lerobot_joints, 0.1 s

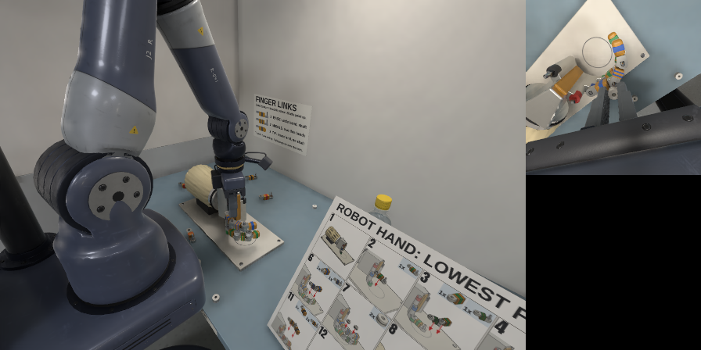R joints -12 26 126 0 27 36, 321 57 136, 1 0 -100, -41 -91 -1, 15. Torso joints 577. Base. Camera 37 -369 500, 60 66 -46, 75 -66 3
{"j1.pos": -12.0, "j2.pos": 26.5, "j3.pos": 126.0, "j4.pos": 0.4, "j5.pos": 26.9, "j6.pos": 36.1, "grip.pos": 13, "t1.pos": 577.1, "forward.pos": 0.0, "left.pos": 0.0, "turn_left.pos": 0.0}

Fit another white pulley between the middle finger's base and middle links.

{"j1.pos": -11.9, "j2.pos": 26.7, "j3.pos": 126.1, "j4.pos": 0.4, "j5.pos": 26.6, "j6.pos": 36.0, "grip.pos": 0, "t1.pos": 577.1, "forward.pos": 0.1, "left.pos": 0.0, "turn_left.pos": 0.0}
